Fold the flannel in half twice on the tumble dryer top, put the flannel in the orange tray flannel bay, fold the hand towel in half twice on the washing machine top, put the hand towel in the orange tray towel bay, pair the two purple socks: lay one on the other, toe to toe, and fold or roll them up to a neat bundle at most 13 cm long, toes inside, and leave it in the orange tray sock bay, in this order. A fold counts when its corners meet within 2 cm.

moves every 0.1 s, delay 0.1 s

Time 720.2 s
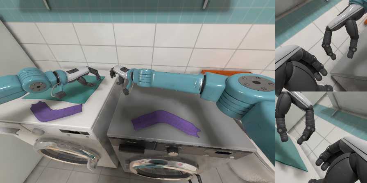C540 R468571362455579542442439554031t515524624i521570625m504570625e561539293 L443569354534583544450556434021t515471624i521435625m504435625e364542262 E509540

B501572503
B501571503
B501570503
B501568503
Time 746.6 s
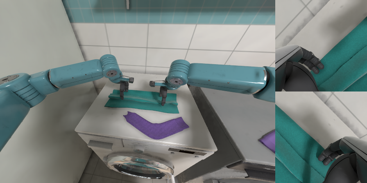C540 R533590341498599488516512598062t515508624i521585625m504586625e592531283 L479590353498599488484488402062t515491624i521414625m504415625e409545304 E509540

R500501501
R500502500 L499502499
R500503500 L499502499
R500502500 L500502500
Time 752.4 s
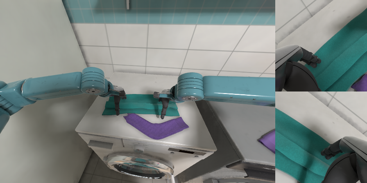C540 R529590326484599494514508599096t515488623i521604625m504606626e601533278 L478590331513599490485492401096t515512623i521394624m504394626e396548297 E509540

R498501497 L504501494
R499501498501500501500 L503501495500500498500
R500501499501500501500 L501501497
R500500499
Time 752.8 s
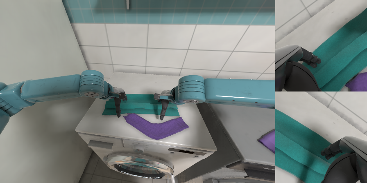C540 R528591325482598496514507599096t515488623i521604625m504606626e602534277 L479590329516598490486493401096t515512623i521394624m504394626e395548296 E509540

hold
R500500500
L500500500
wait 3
L501501500
R500501500
L500502499
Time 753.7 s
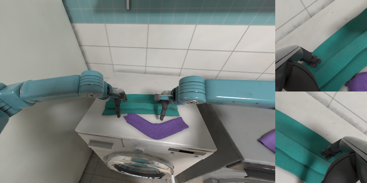C540 R528591325482598495514507599096t515488623i521604625m504606626e602534277 L479591329516598490486492401096t515512623i521394624m504394626e395549296 E509540

R499502500
L500501500
R500502500 L500501500
L501502500
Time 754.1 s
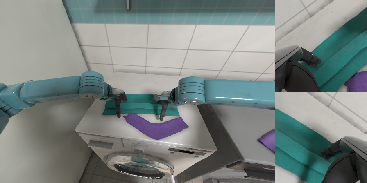C540 R528591325482598495514507599096t515488623i521604625m504606626e602535277 L479591329516598490486493401096t515512623i521394624m504394626e395549296 E509540

R500502500
L500502500
R499502500
L500502500
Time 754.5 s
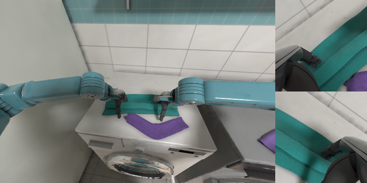C540 R528592325482598496514507599096t515488623i521604625m504606626e602535278 L479592328516598490486492401096t515512623i521394624m504394626e395549296 E509540

R500501500
R500502500 L500502500
hold
hold
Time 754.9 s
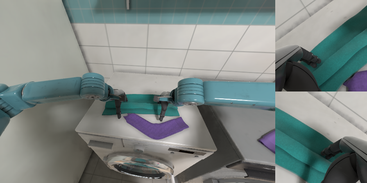C540 R528593325482598496514507599096t515488623i521604625m504606625e602535278 L479592328516598490486493401096t515512623i521394624m504393626e395550296 E509540

Lm500500499
hold
hold
hold
Rm501500499 Lm500501500
hold
Lm500501501
hold
Rm500500501
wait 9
Rm499500500
hold
hold
hold
hold
hold
hold
hold
R500501500 L501501500
hold
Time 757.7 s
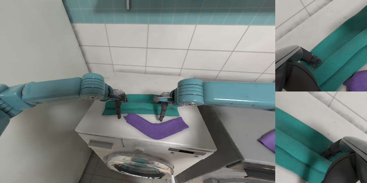C540 R528593325482598496514507599096t515488623i521604625m504607625e602535278 L479592329516598490486493401096t515512623i521394624m504394625e396550296 E509540

hold
R500501500m500500501 L500501499m501500500
hold
R500502500 L500501500
hold
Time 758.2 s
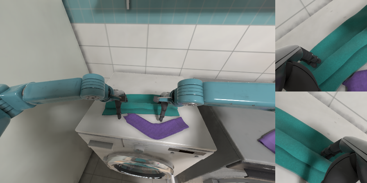C540 R528593325482598496514507599096t515488623i521604625m504606626e602535278 L479593328516598490486493401096t515512623i521394624m505393625e396550296 E509540

R500501500
L500501500
Rm501500499 Lm500501500
hold
Lm499501500
hold
Ri501503499m500499500 L500501500
Ri501493502
Ri502482504
hold
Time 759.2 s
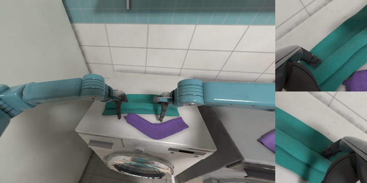C540 R528593325482598496514507599096t515488623i522602626m505606625e602535278 L479593328516598491486493401096t515512623i521394624m504394625e395550296 E509540

Ri501482502
Ri499482500
Ri499482500
Ri499482498
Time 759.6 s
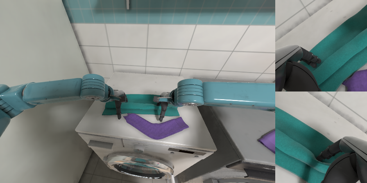C540 R528593325482598496514507599089t515488623i522578629m505606625e602535278 L479593328516598491486493401096t515512623i521394624m504394625e395550296 E509540

Ri499486497
Ri499491498
Ri499494498
hold
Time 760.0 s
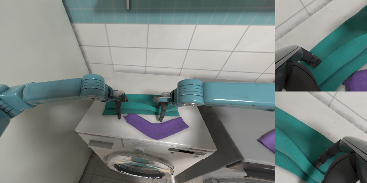C540 R528593325482598496514507599081t515488623i521562626m505606625e602535278 L479593328516598491486493401096t515512623i521394624m504394625e395550296 E509540

hold
hold
Lm499501501
hold
